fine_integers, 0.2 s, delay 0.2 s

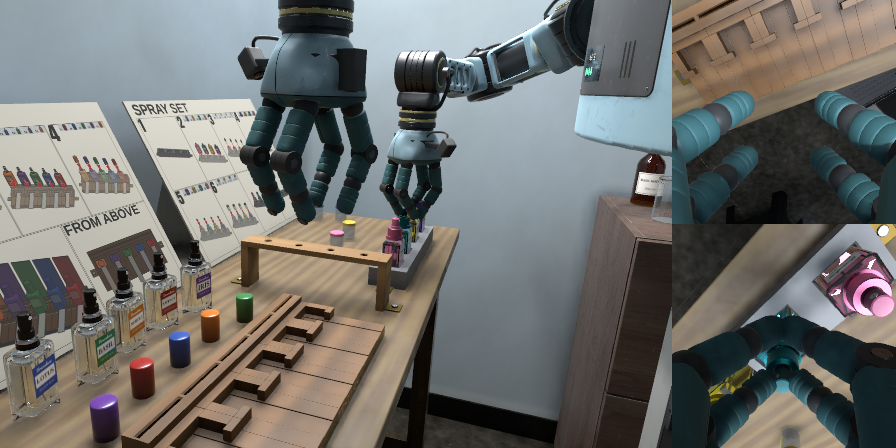R 321 -208 107, 0 0 -100, 82 57 0, 0, tips 19 -6 130, 19 5 130, -19 10 131, -19 -12 131. L 421 196 207, 0 0 -100, -57 -82 0, 32, tips 19 24 131, 19 -24 131, -19 -24 131, -19 24 131. Base. Camera 349 613 301, 11 -96 -27, -99 -13 4
32144,-20788,10727,-14540,-27816,-30,0,1872,-636,12995,1857,476,13011,-1857,975,13130,-1857,-1178,13117,42091,19564,20664,29959,-9450,21,3234,1865,2441,13116,1857,-2413,13094,-1857,-2381,13094,-1857,2409,13099,0,0,0

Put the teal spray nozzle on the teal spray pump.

32137,-20789,10719,-14541,-27817,-26,2140,1872,-1904,13114,1857,1926,13107,-1857,1975,13123,-1857,-1945,13108,42084,19574,20635,29962,-9452,19,3214,1865,2434,13118,1857,-2391,13093,-1857,-2343,13137,-1857,2356,13119,-10,2,0
